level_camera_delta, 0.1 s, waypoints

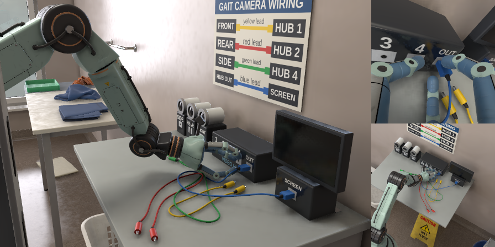R 133 376 884, 97 25 0, -1 3 -100, 29, tips 0 -22 146, 20 11 147, -20 11 147. Base. Camera 427, 0 29 96, 100 0 0

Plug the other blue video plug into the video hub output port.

R498483499514494510503t500498500i502501500m498501500 B500501500
